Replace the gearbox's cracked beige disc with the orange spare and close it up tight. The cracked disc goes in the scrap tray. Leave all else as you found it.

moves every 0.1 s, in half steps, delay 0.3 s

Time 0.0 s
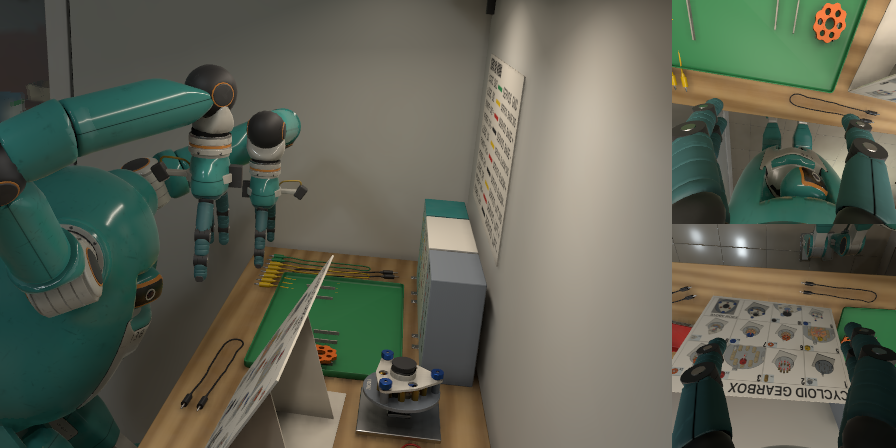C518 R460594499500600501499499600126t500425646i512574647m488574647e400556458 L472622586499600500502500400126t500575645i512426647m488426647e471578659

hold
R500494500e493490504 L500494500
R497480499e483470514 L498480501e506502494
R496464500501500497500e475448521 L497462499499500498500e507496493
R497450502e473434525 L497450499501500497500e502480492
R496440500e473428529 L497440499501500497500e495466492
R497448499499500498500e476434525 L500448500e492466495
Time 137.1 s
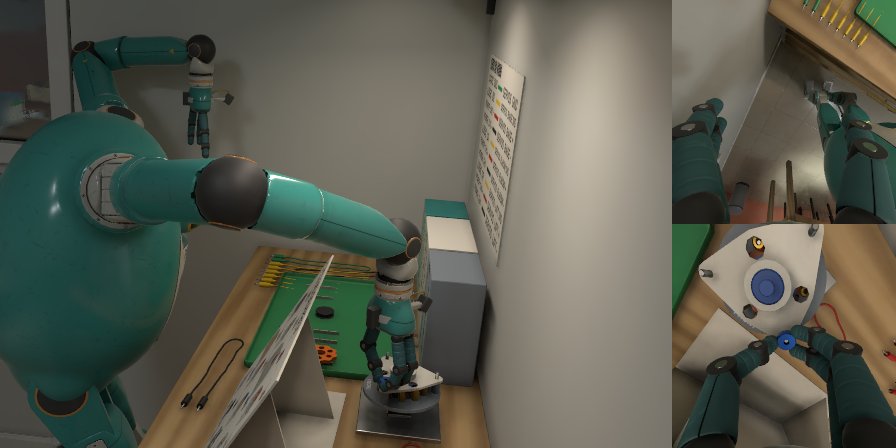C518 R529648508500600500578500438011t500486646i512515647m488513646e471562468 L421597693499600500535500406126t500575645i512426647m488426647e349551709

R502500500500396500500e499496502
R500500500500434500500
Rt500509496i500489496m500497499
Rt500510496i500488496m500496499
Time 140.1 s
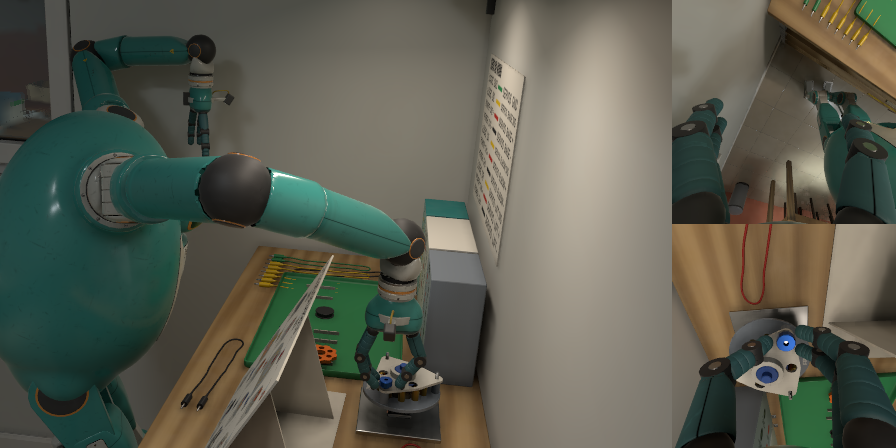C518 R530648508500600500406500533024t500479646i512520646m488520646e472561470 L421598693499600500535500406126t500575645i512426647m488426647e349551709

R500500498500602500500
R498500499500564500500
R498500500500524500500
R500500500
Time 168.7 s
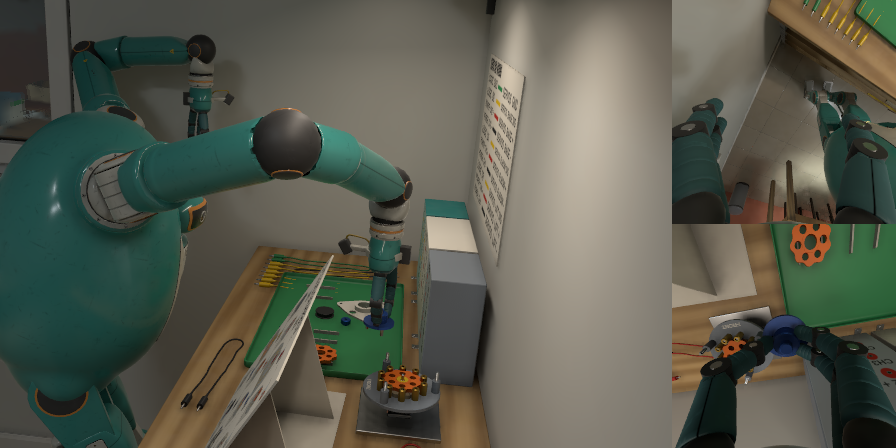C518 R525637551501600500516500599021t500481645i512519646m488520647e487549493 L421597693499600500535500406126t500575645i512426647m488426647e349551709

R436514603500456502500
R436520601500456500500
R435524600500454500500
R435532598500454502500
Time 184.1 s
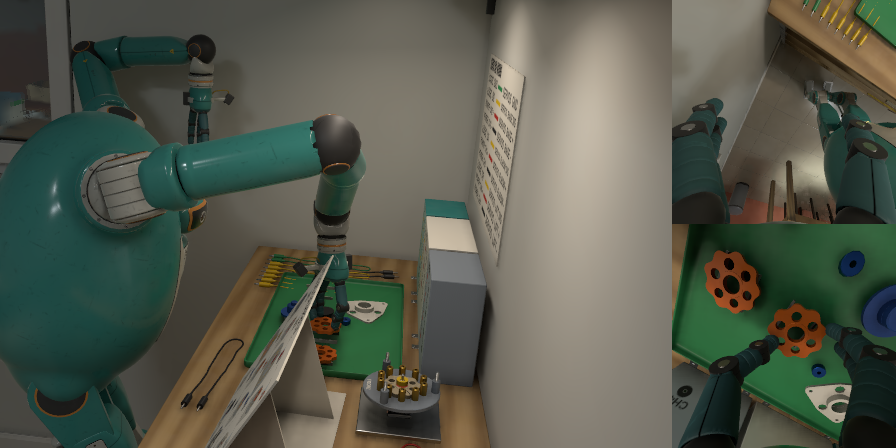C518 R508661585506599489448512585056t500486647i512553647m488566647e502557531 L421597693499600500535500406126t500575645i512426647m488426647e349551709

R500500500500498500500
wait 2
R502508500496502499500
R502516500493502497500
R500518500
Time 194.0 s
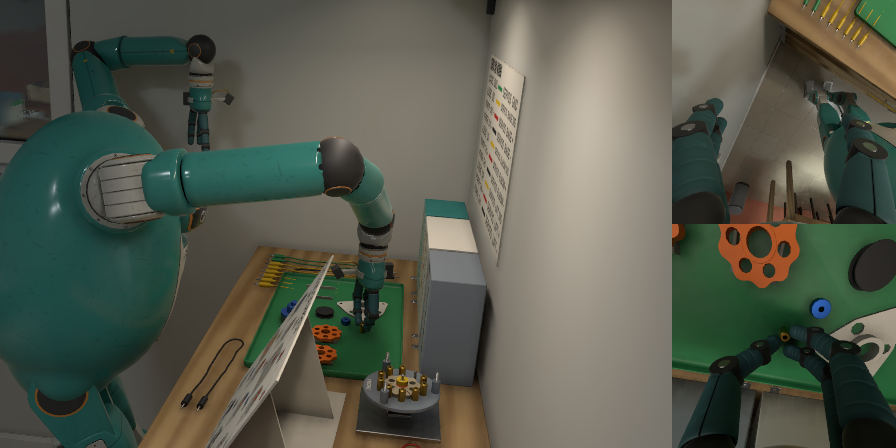C518 R526665595499600505477495597007t500487645i512515647m488507645e504567533 L421597693499600500535500406126t500575645i512426647m488426647e349551709

Ri500499499m500503501
Rm500502501
hold
hold
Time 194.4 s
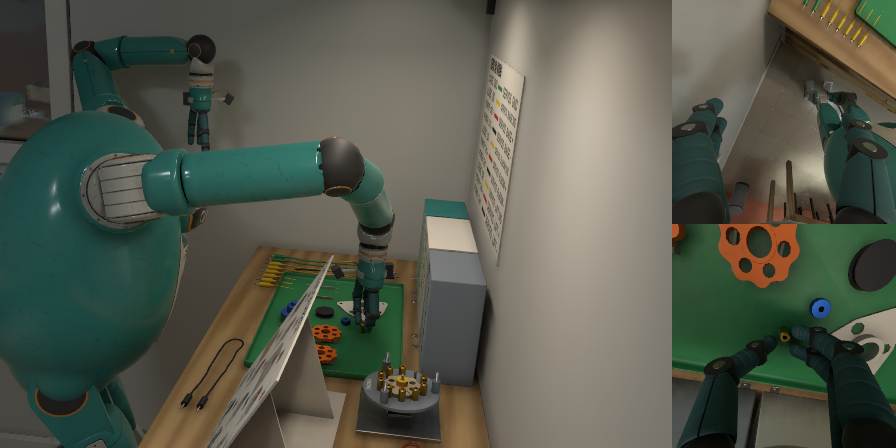C518 R526665595499600505477495597015t500483646i512516646m488515647e504567533 L421597693499600500535500406126t500575645i512426647m488426647e349551709

hold
R500496500
R500484500
R500468498
R499444486500502500500
R501422469500506500500
R507414443500510500500
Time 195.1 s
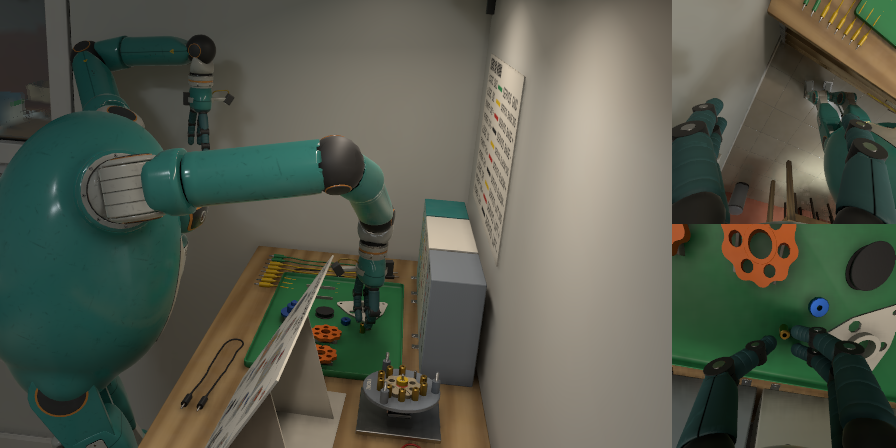C518 R526662595499600505477495597015t500483646i512516646m488515647e503565532 L421597693499600500535500406126t500575645i512426647m488426647e349551709

R511418417498514500500
R515430400498514500500
R518444391500514502500
R520456384500514502500
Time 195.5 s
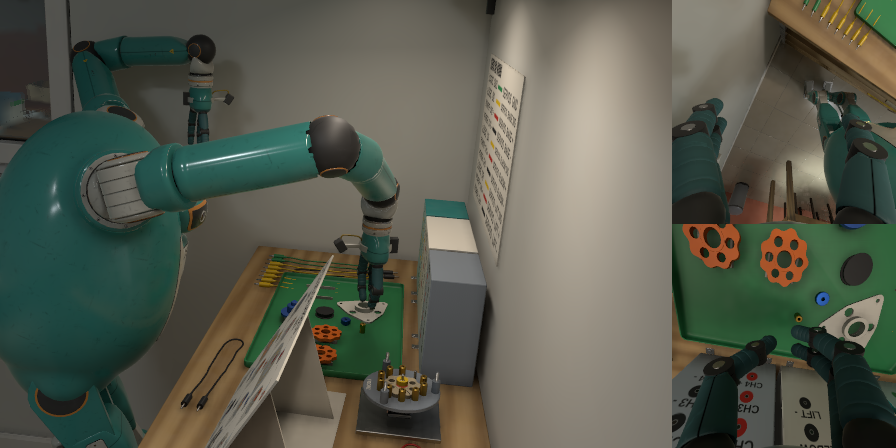C518 R528644583500600504484496599015t500483646i512516646m488515647e499554519 L421597694499600500535500406126t500575645i512426647m488426647e349551709

R523466381498514500500e460488419
R525478381498516500500e460496425
R527490381500516500500e461506429
R527506387500514500500e468514442
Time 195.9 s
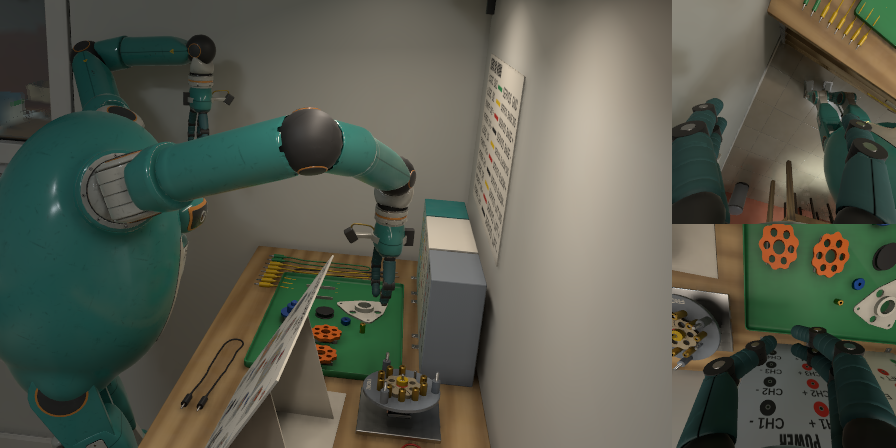C518 R533634558500600504495496600015t500483646i512516646m488515647e491550498 L421597693499600500535500406126t500575645i512426647m488426647e349551709

R526522399500514500500e475518455
R520540429500510500500e490520476
R515554458498506500500e503518493
R510552481498504500500
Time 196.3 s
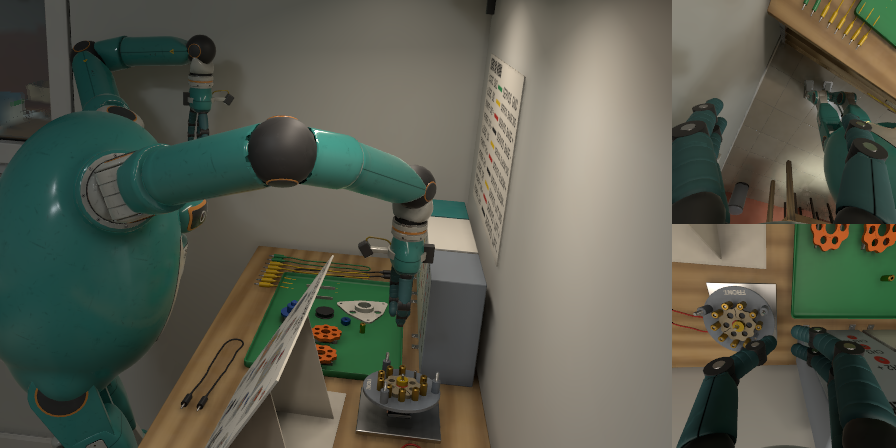C518 R538634534501600505506495600015t500483646i512516646m488515647e484553485 L421597693499600500535500406126t500575645i512426647m488426647e349551709

R505540495
R502522500
R500508500
hold
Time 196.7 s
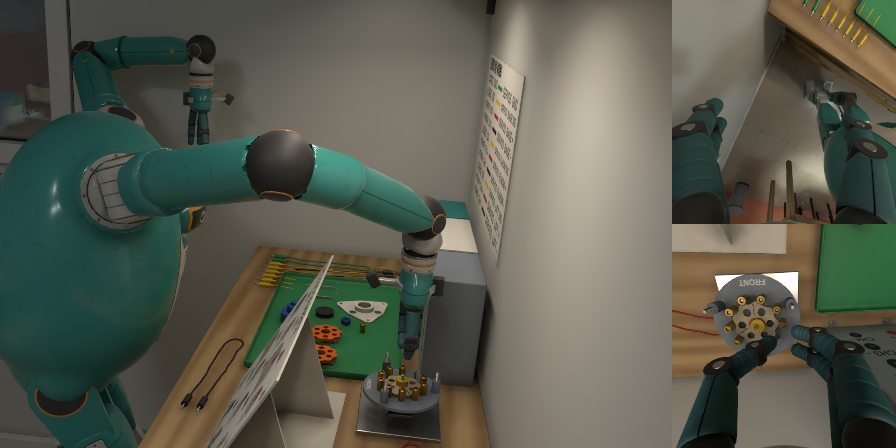C518 R541645528500600504509496599015t500483646i512516646m488515647e485556485 L421597693499600500535500406126t500575645i512426647m488426647e349551709

hold
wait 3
R500516502
R499532504
R500532502
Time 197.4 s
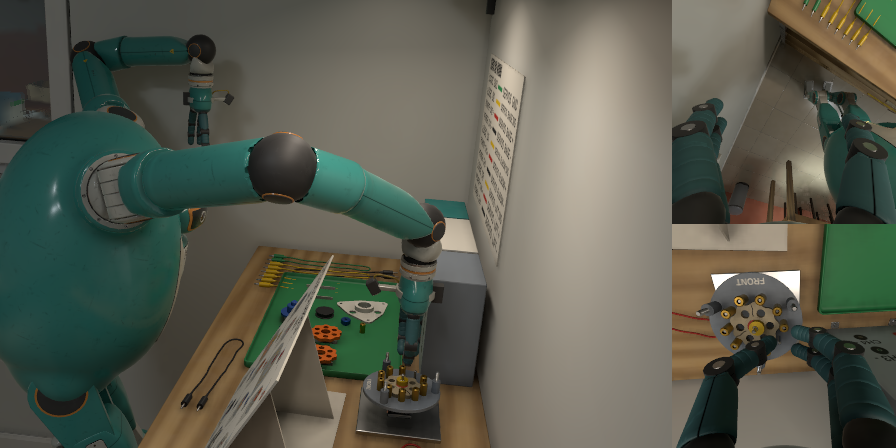C518 R541646528500600504509496599015t500483646i512516646m488515647e485557485 L421597693499600500535500406126t500575645i512426647m488426647e349551709

R500522500
R500510500
hold
hold
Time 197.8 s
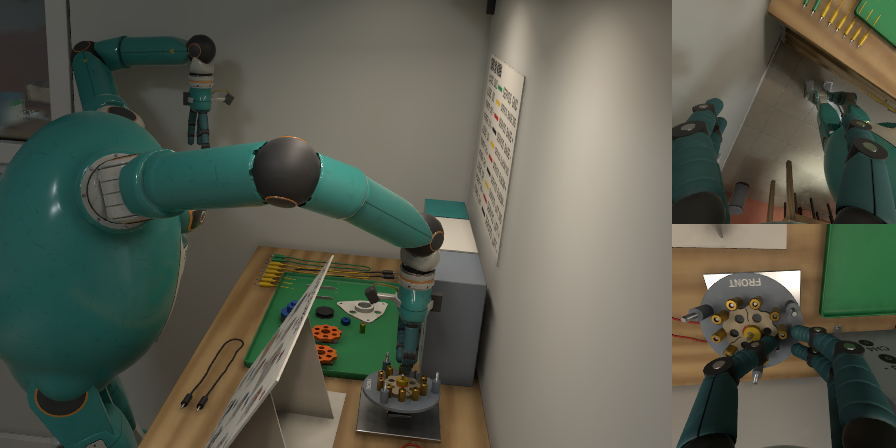C518 R541652529500600504509496599015t500483646i512516646m488515647e487559486 L421597693499600500535500406126t500575645i512426647m488426647e349551709

Rt500505500i500496500m500495500
hold
Rt500505500i500496500m500495500
Rt500505500i500495500m500495500
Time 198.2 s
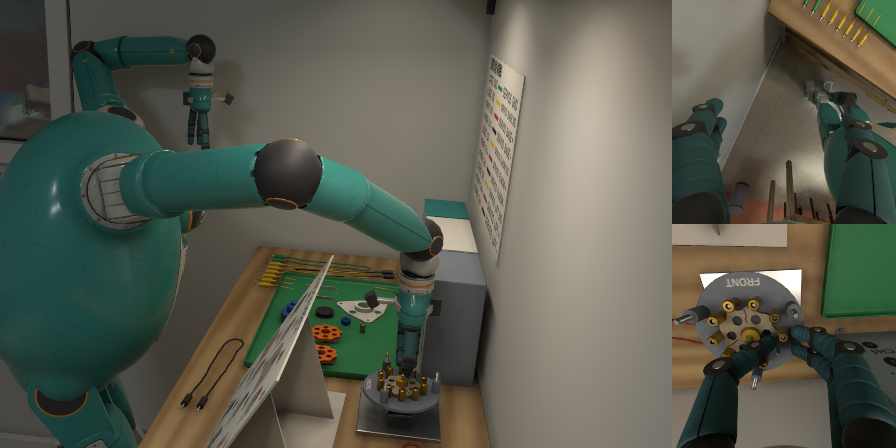C518 R541652529500600504509496599014t500484646i512515646m488515647e487559486 L421597693499600500535500406126t500575645i512426647m488426647e349551709

Rt500501500m500495500
Ri500501500m500495500
Rt500503498i500498499m500499499
Rt500507497i500496498m500498498
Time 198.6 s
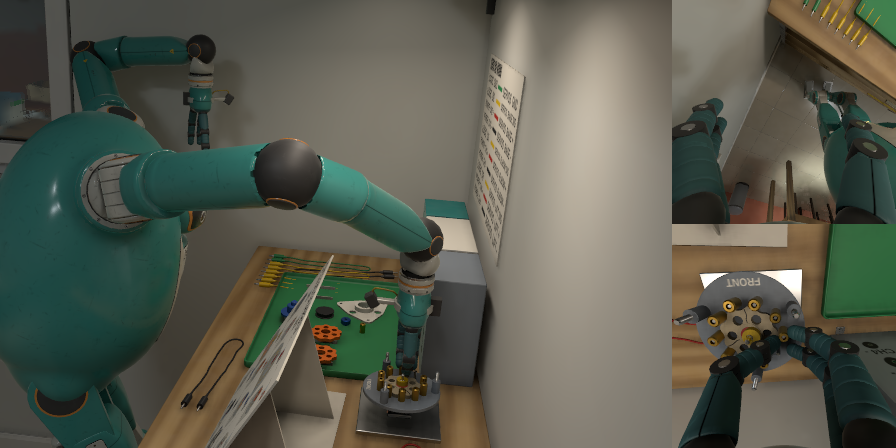C518 R541652528500600504509496599005t500488646i512511647m488509647e487559486 L421597693499600500535500406126t500575645i512426647m488426647e349551709

Rt500508497i500494498m500497498
hold
R500490500
R500472502
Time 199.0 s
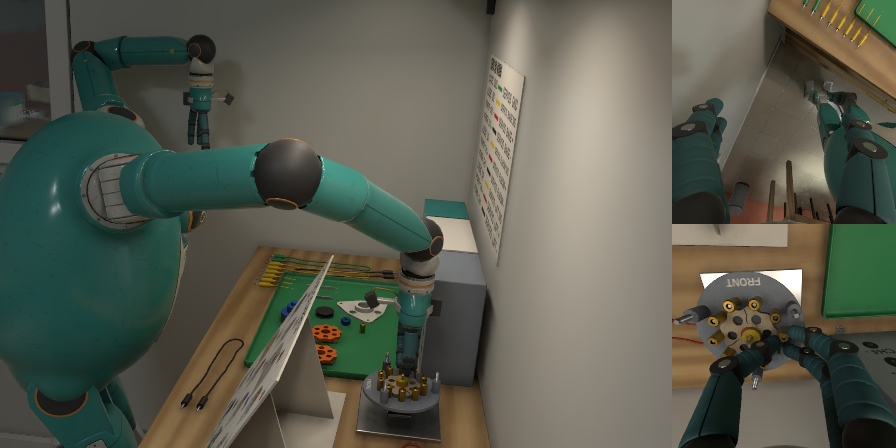C518 R541652528500600504509496599002t500490645i512511647m488505645e487559486 L421597693499600500535500406126t500575645i512426647m488426647e349551709

R499452502
R499436502500498500500t500505498i500493497
R498436511500490500500
R494444528500478500500
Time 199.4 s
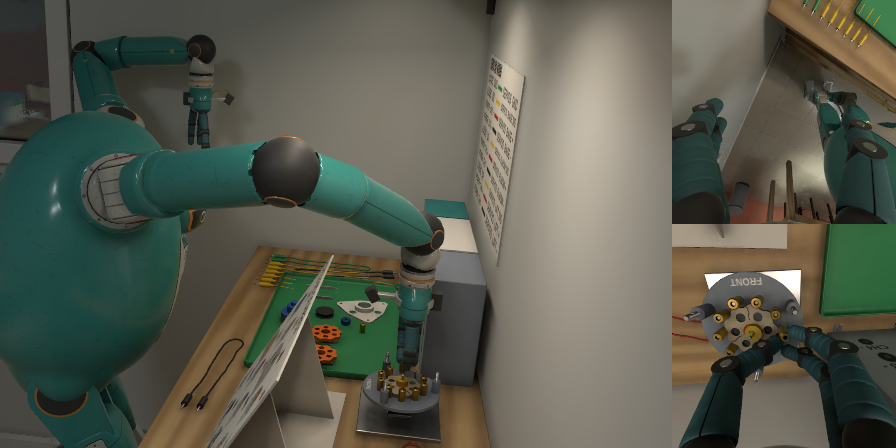C518 R541647529500600504509496599000t500491645i512512647m488504645e486557485 L421597693499600500535500406126t500575645i512426647m488426647e349551709

R486456553498462500500
R476468580498444500500e519480537
R468484602498430500500e526482549
R464500611498424499500e535492560
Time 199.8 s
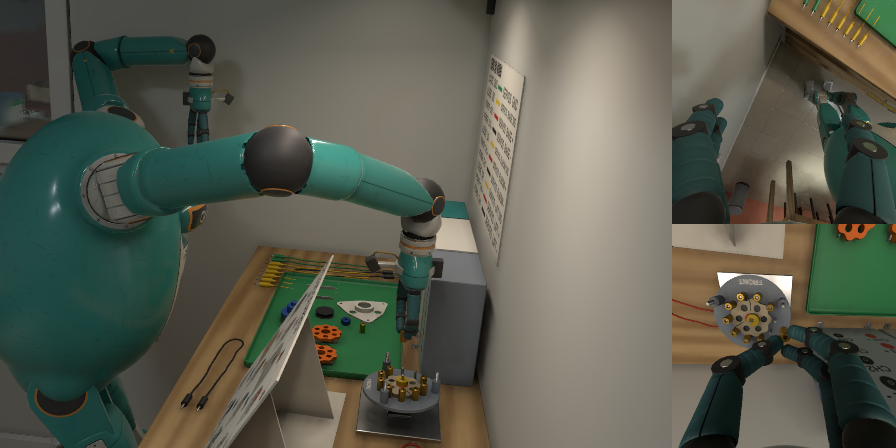C518 R539634535500600504492496600000t500491645i512512647m488503645e485553486 L421597693499600500535500406126t500575645i512426647m488426647e349551709

R463516612500422500500e539500569
R464532609500422502500
R467538606500424500500
R468558600500426500500
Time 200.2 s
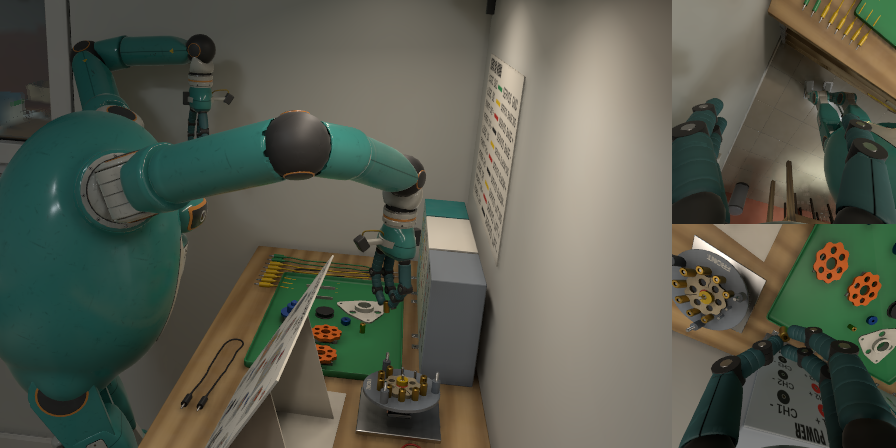C518 R531634558498600502441497580000t500491645i512512647m488503645e492551498 L421598693499600500535500406126t500575645i512426647m488426647e349551709

R475572586500430502500
R485584567502438501500
R492586545502450501500
R497576521502468500500
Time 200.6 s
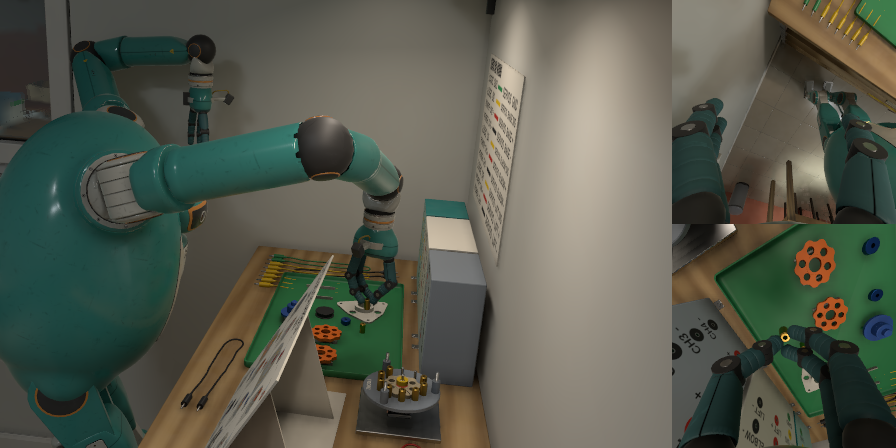C518 R524646580496600500407496536000t500491645i512512647m488503645e500558515 L421597694499600500535500406126t500575645i512426647m488426647e349551709

R501558506502484500500e508528519
R502538500500494500500
R500522500
hold
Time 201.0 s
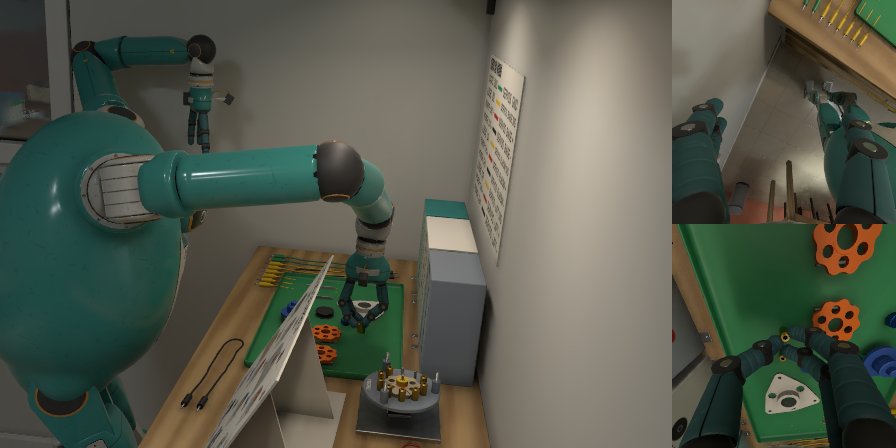C518 R523662586495600500401495510000t500491645i512512647m488503645e504567524 L421597693499600500535500406126t500575645i512426647m488426647e349551709

hold
hold
Rt500502499i500496498
Rt500499500i500499500
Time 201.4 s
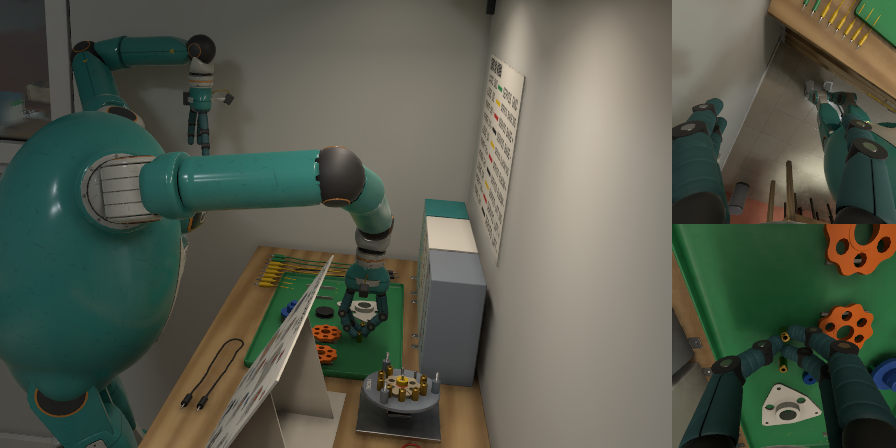C518 R523665586495600500401495510000t500491645i512512647m488503645e504569524 L421597693499600500535500406126t500575645i512426647m488426647e349551709

Rt500498500i500501500m500502500
Rt500497500i500503500m500503500
Rt500497500i500504500m500505500
Rt500496500i500505500m500508501
Rt500496500i500502500m500508501
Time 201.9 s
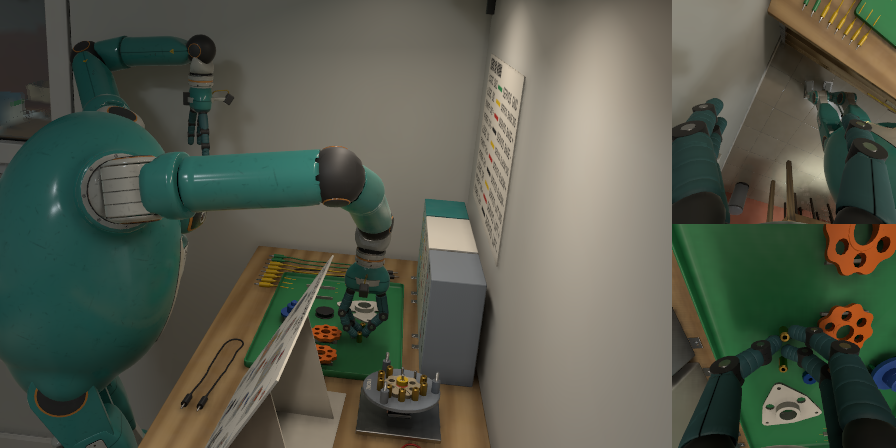C518 R523665586495600500401495510004t500488645i512514647m488505645e504569524 L421597693499600500535500406126t500575645i512426647m488426647e349551709

Ri500499500m500507502
hold
Ri500499500
hold
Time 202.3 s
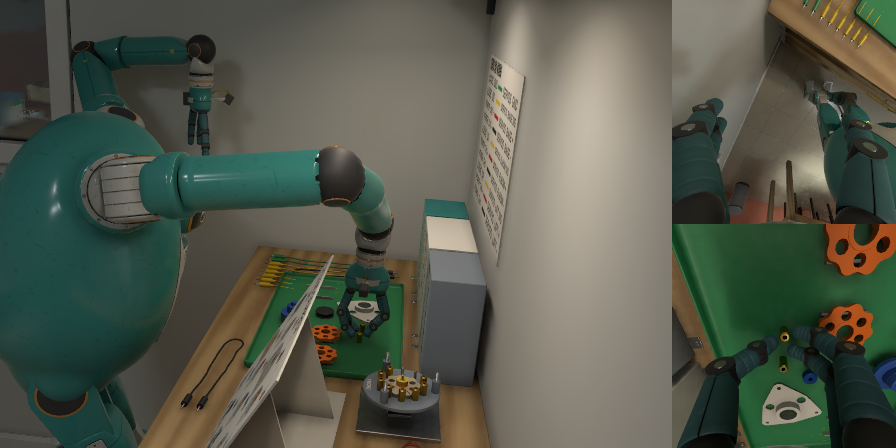C518 R523665586495600500401495510013t500484645i512517647m488513646e504569524 L421597693499600500535500406126t500575645i512426647m488426647e349551709

Rm500501500
hold
R500498500
R500490500
R500474500500498500500
R500454490502486500500
R501438471502464500500
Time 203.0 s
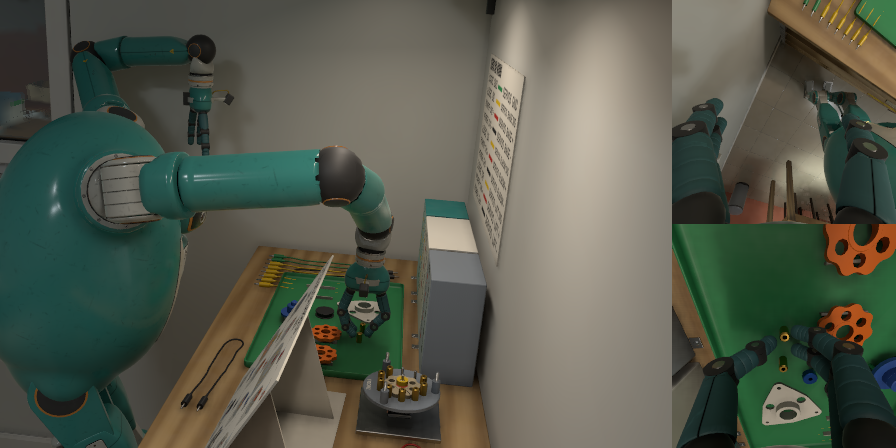C518 R523664586495600500401495510015t500484645i512516647m488515647e504568524 L421597693499600500535500406126t500575645i512426647m488426647e349551709

R506434445503446497500
R513440415503434497500
R520450393503426497500
R523462381503422497500
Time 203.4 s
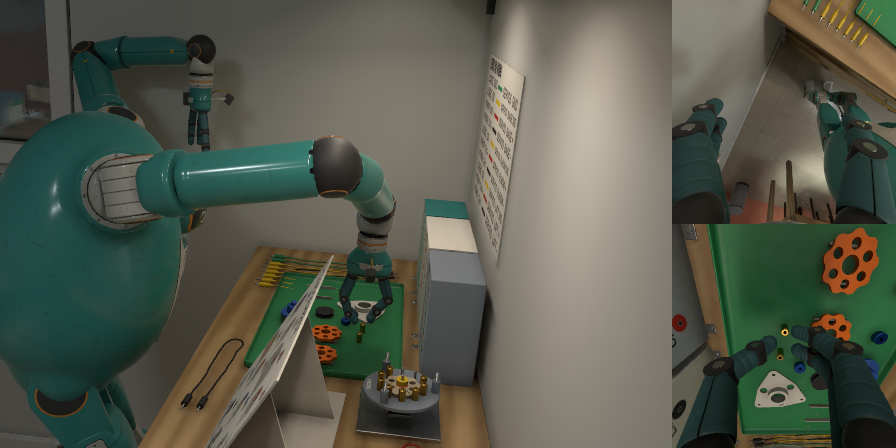C518 R524652579497600501401497485015t500484645i512516647m488515647e501562515 L421597694499600500535500406126t500575645i512426647m488426647e349551709

R524476375501420498500e452490409
R526482375501420498500
R528488376501422498500
R528498376501424496500
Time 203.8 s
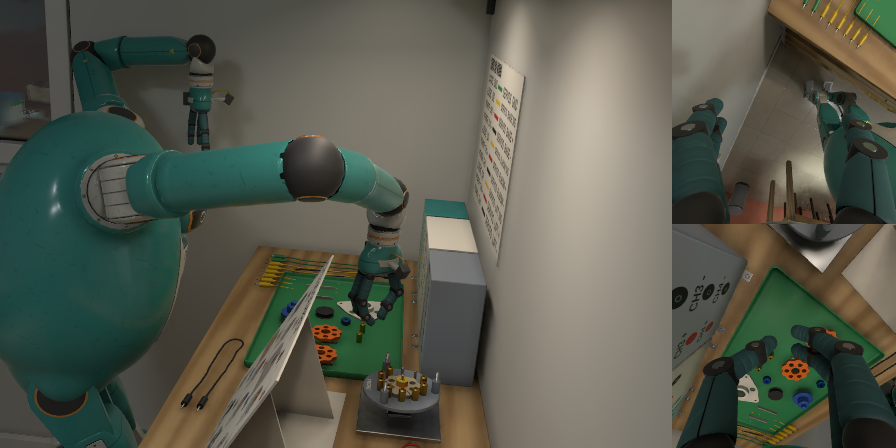C518 R529644554498600502425500434015t500484645i512516647m488515647e492559493 L421597693499600500535500406126t500575645i512426647m488426647e349551709

R528500391501430496500
R525504414501444496500
R520512444500462498500
R512522471500478498500
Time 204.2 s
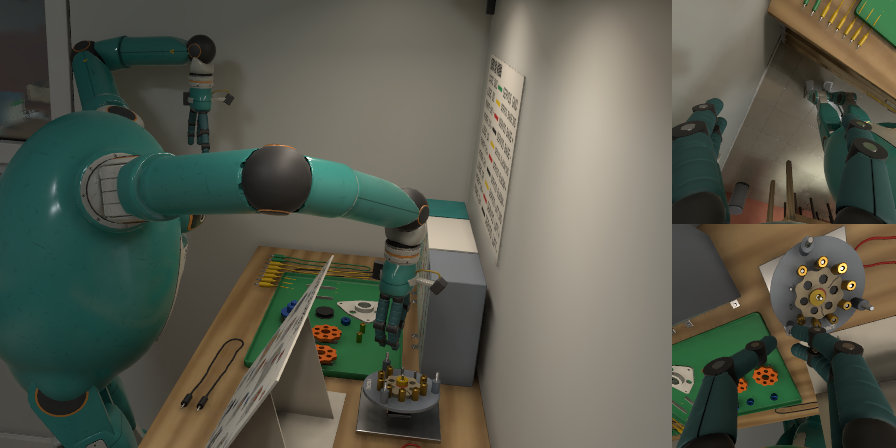C518 R535642528500600503471503404015t500484645i512516647m488515647e482561479 L421597693499600500535500406126t500575645i512426647m488426647e349551709

R505520488500490498500
R503510497
hold
hold
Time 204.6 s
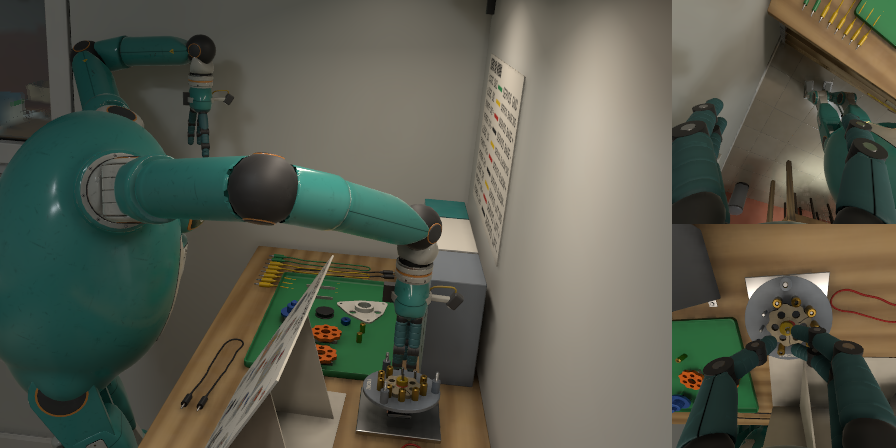C518 R538646520500600504490504401015t500484645i512516647m488515647e480562476 L421597693499600500535500406126t500575645i512426647m488426647e349551709

hold
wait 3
R498514499
R497528497
R498530499
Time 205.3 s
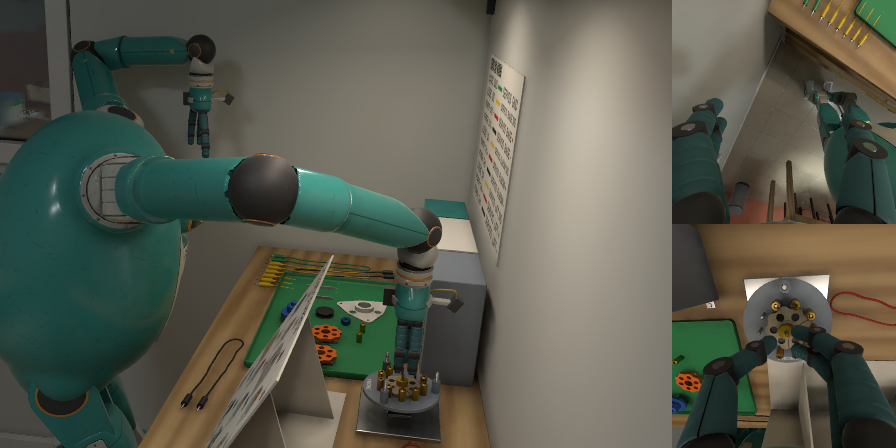C518 R538646520501600503490504401015t500484645i512516647m488515647e480562476 L421597693499600500535500406126t500575645i512426647m488426647e349551709

R500522500
R500512500
hold
hold
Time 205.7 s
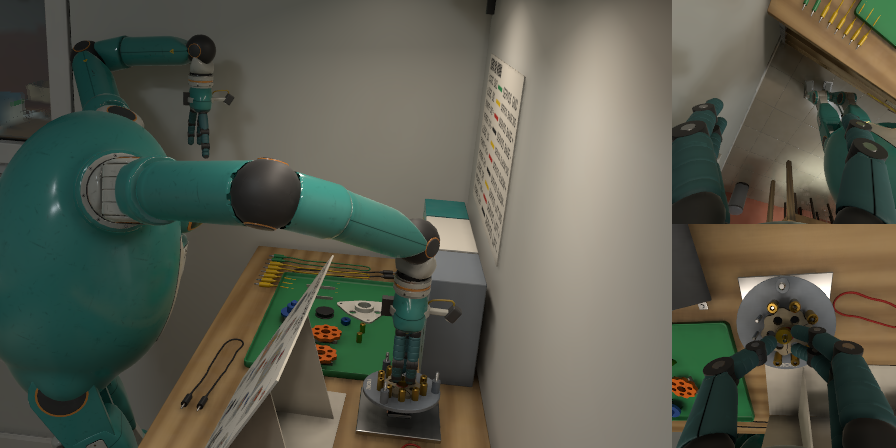C518 R538651520501600503490503401015t500484645i512516647m488515647e481564477 L421597693499600500535500406126t500575645i512426647m488426647e349551709

Rt500504500i500495500m500496500
Ri500494500m500495500
Rt500504500m500495500
Rt500499500i500494500m500495500
Ri500494500m500495500
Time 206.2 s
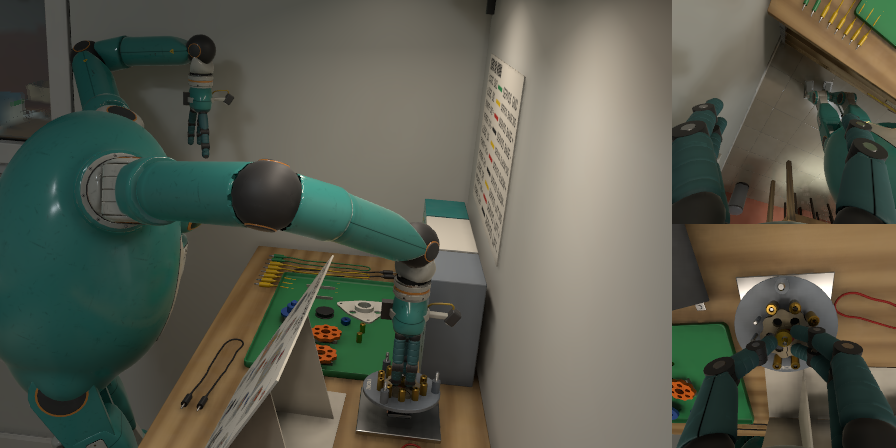C518 R538652520501600503490504401010t500486645i512513647m488513647e481564477 L421597693499600500535500406126t500575645i512426647m488426647e349551709

Ri500494500m500495500
Rt500502499i500498498m500499499
Rt500507498i500496497m500497498
hold
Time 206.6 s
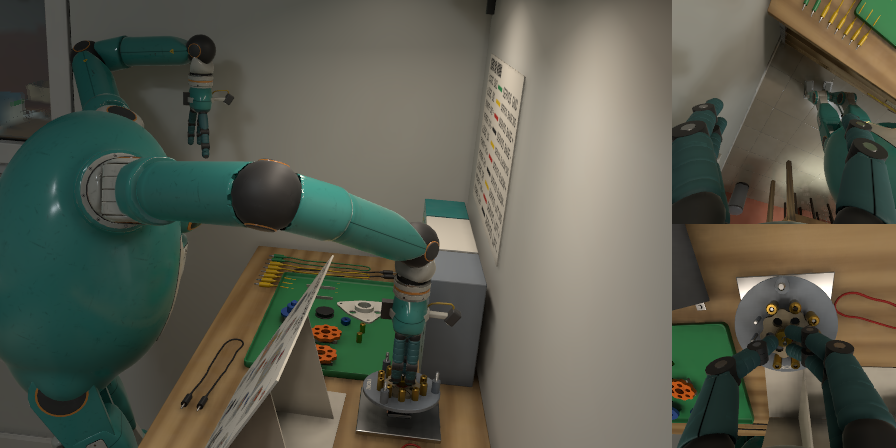C518 R538652519501600503490503401006t500484646i512508648m488508647e481564477 L421597693499600500535500406126t500575645i512426647m488426647e349551709

Ri500496498
Rt500504498i500495498m500496498
R500500500t500504499i500494498
Rt500505498m500495497
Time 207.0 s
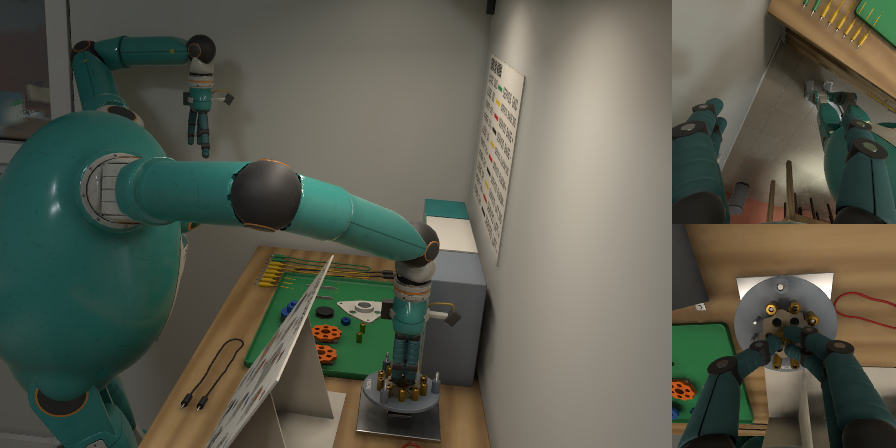C518 R538652519501600503490503401001t500490644i512508646m488508646e481564477 L421597693499600500535500406126t500575645i512426647m488426647e349551709

R500498502i500493497m500494498
R500496502
R500486502
R500472500t500507497i500492497m500494497
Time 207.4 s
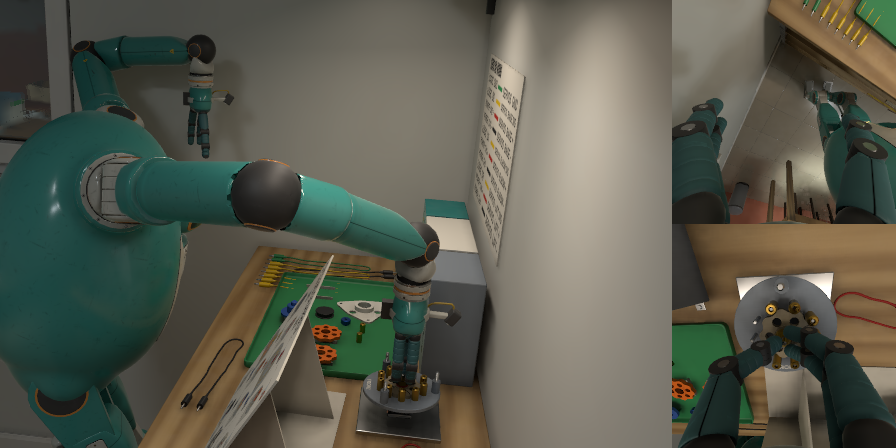C518 R538652519501600503490503401001t500490644i512508647m488507646e481564477 L421597693499600500535500406126t500575645i512426647m488426647e349551709

R498462500t500508496i500491496m500493496e494482499
R497460503t500507497i500492497m500494497
R491464512t500506497i500494497
R480474529m500495498
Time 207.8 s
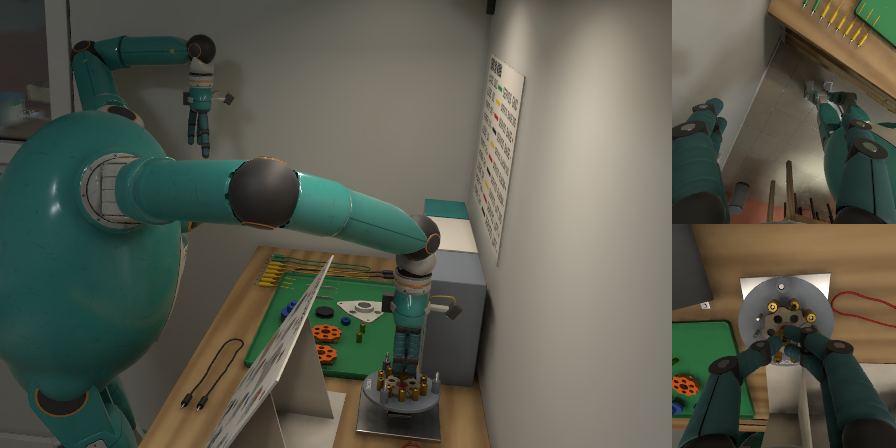C518 R538646520501600504490504401001t500489644i512507646m488507646e480562476 L421597693499600500535500406126t500575645i512426647m488426647e349551709

R471482560
R466490590
R463500612
R462514620e550496562
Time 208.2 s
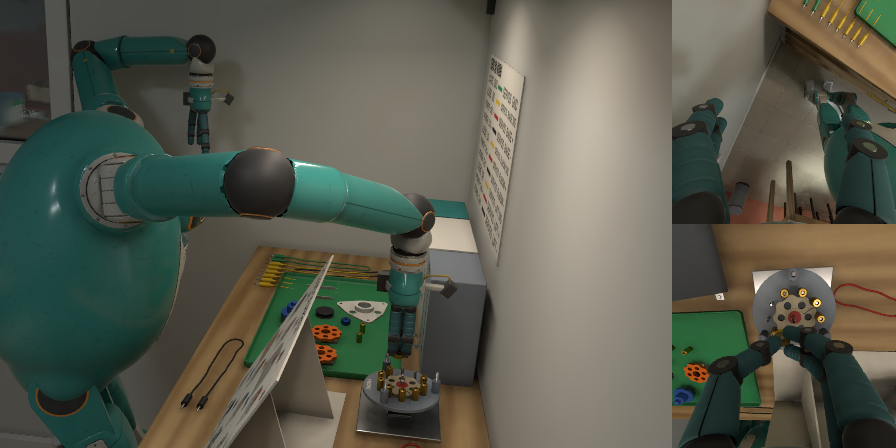C518 R534640527501600504490504401001t500489644i512507646m488507646e480560477 L421597693499600500535500406126t500575645i512426647m488426647e349551709

R467528623
R471540620
R478558608
R486574588
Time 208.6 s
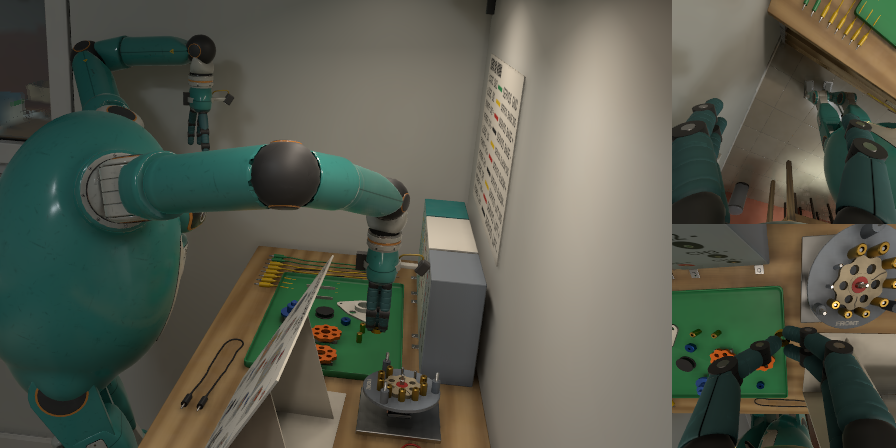C518 R526643552501600503490503401001t500489644i512507646m488506646e489559489 L421597693499600500535500406126t500575645i512426647m488426647e349551709

R495578559i500494497
R503574530500500500500t500508497i500493497m500494498e523534544
R505556511t500509496i500492496m500493497
R503534503t500510495i500491496
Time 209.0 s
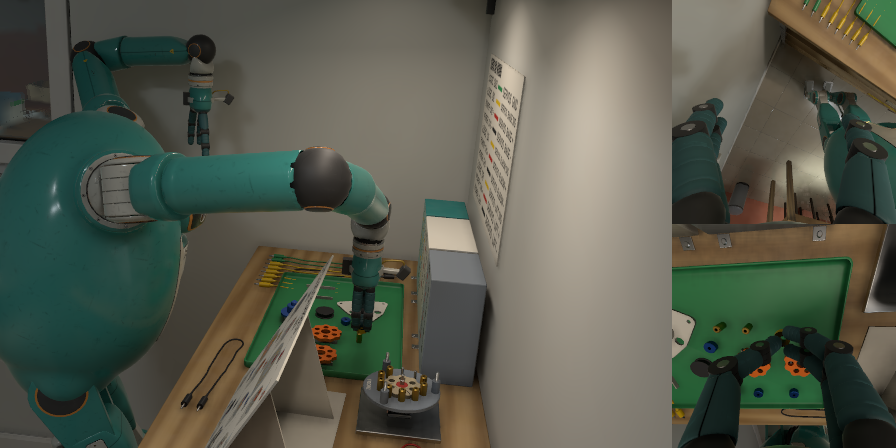C518 R522658571500600503491503401001t500489644i512507646m488506646e499567505 L421597694499600500535500406126t500575645i512426647m488426647e349551709

R500516500t500508496i500493497m500494497
Rt500506498i500494498m500496498
hold
hold
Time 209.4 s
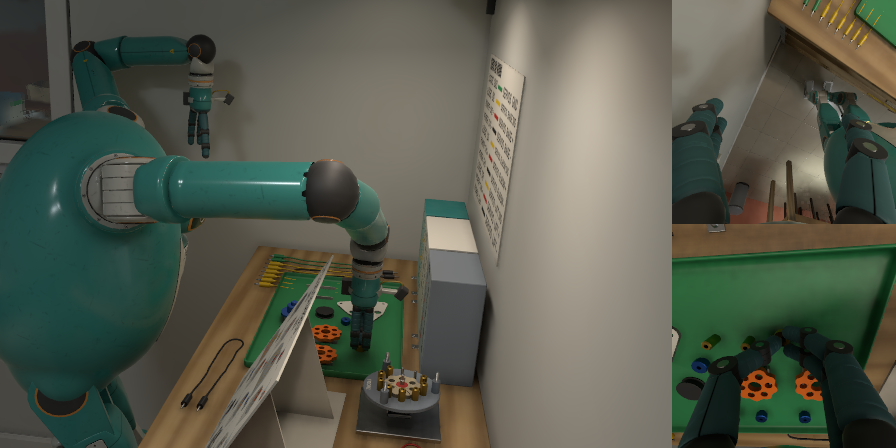C518 R523666573500600503490503401001t500489644i512507646m488506646e501571509 L421597693499600500535500406126t500575645i512426647m488426647e349551709

Rt500505498i500496498m500497499
Rt500501499i500501499m500502500
Rt500496500i500507500m500507500
Rt500495501i500509501m500509501
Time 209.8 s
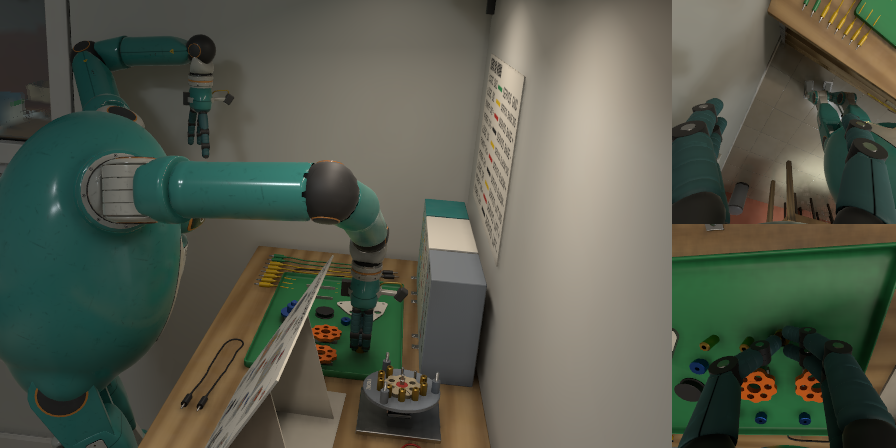C518 R523666573500600503490503401000t500489645i512506646m488506646e501571509 L421597693499600500535500406126t500575645i512426647m488426647e349551709

Rt500494501m500508501
Rt500497501
Ri500502500
hold
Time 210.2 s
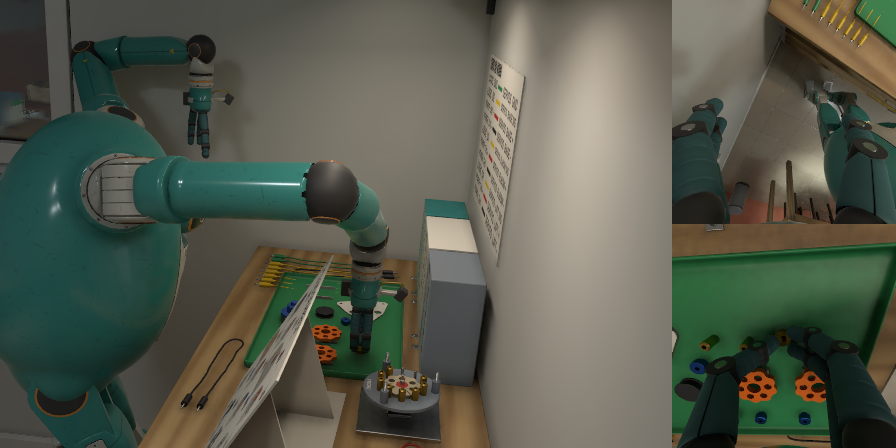C518 R523666573500600503490503401012t500485645i512514647m488513646e501571509 L421597693499600500535500406126t500575645i512426647m488426647e349551709

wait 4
R500490500
R498474499
R496452491
R495430477498500500500
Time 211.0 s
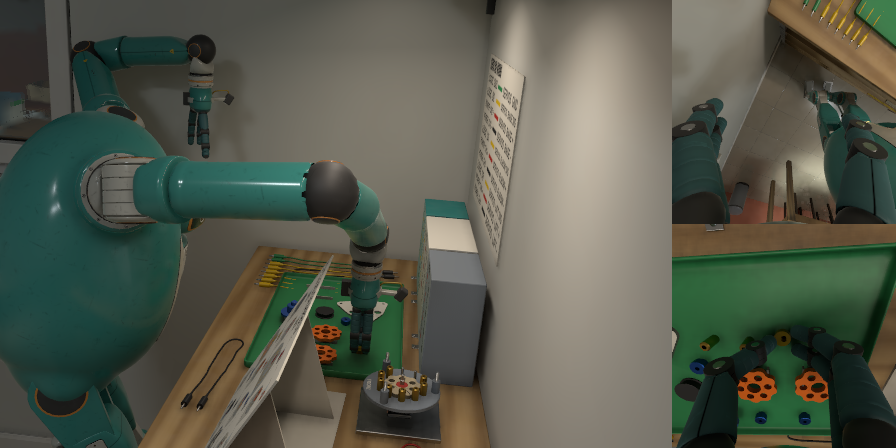C518 R523666573500600503490503401015t500483646i512515647m488515647e501570509 L421597693499600500535500406126t500575645i512426647m488426647e349551709

R499422451496500501500
R506428421496500501500
R517442399496500501500
R524456385496500501500e450478428
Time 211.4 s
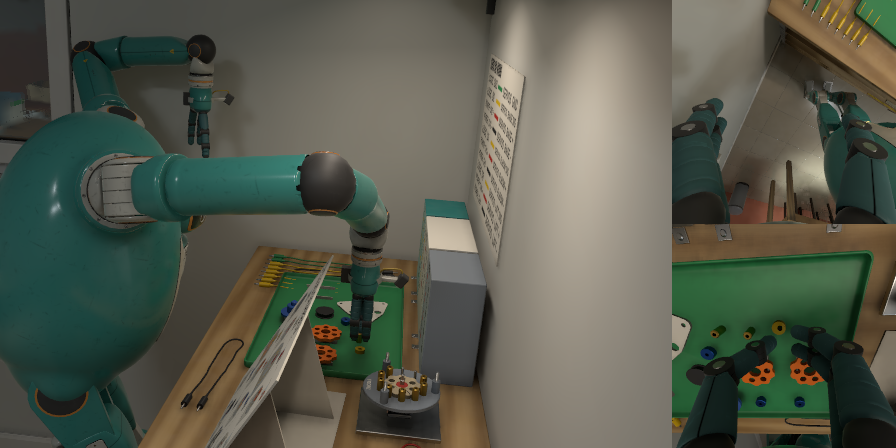C518 R522654569501600502491503400015t500483646i512515647m488516647e497563501 L421597693499600500535500406126t500575645i512426647m488426647e349551709

R529470378497500503500
R533480377496500501500
R535492379494500501500
R538500380494500501500
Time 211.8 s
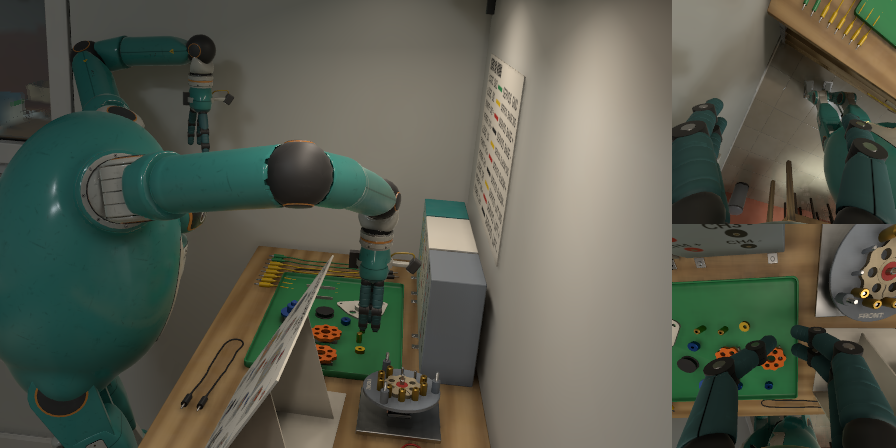C518 R526642546500600500490500400015t500483646i512515647m488516647e486559485 L421597693499600500535500406126t500575645i512426647m488426647e349551709

R537508395
R532514417496500501500
R523518447
R514524474e505502503
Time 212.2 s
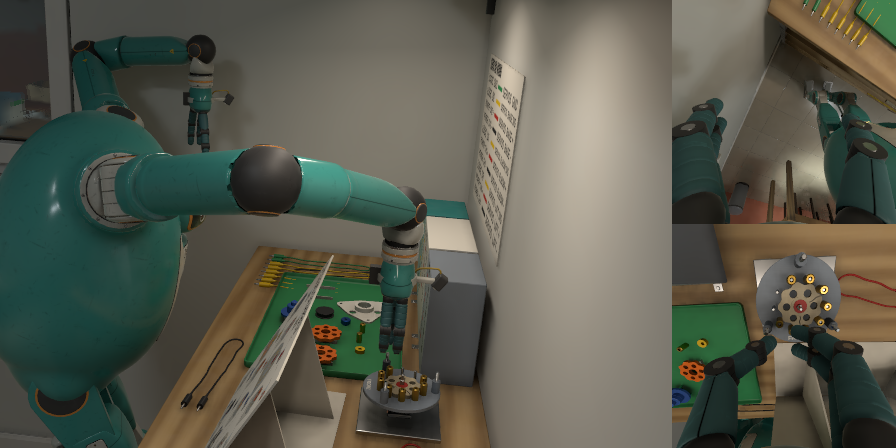C518 R534641520499600497490497401015t500483646i512515647m488516647e479560476 L421597693499600500535500406126t500575645i512426647m488426647e349551709

R506524492
R502512500
R500500500500500498500
R500500500
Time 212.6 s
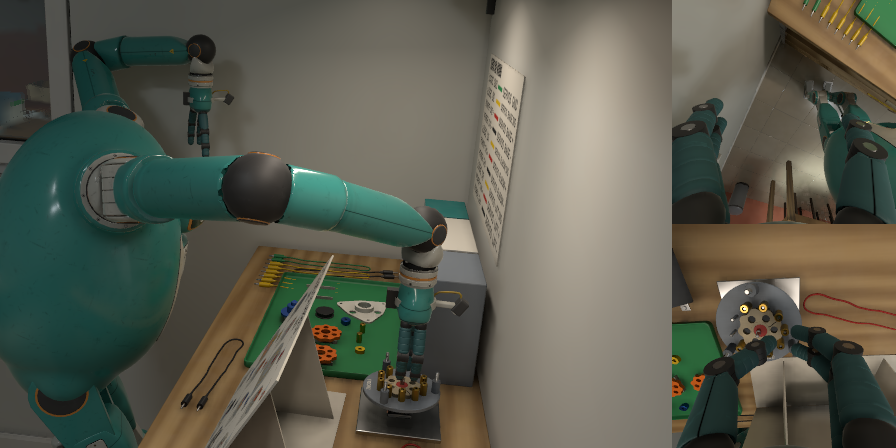C518 R539645510499600496491495401015t500483646i512515647m488516647e479562476 L421598693499600500535500406126t500575645i512426647m488426647e349551709

hold
hold
hold
hold
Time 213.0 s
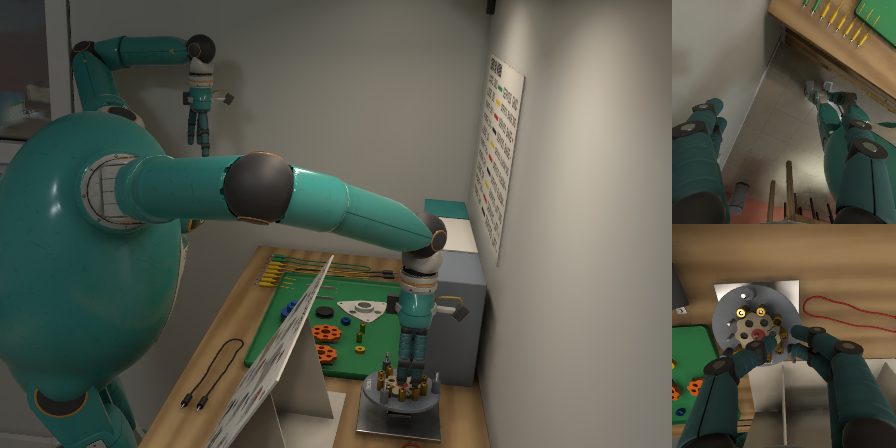C518 R539646510500600495491495401015t500483646i512515647m488516647e479562475 L421597693499600500535500406126t500575645i512426647m488426647e349551709

R500516500
R500532498
R500532498
R500522500
R500512500
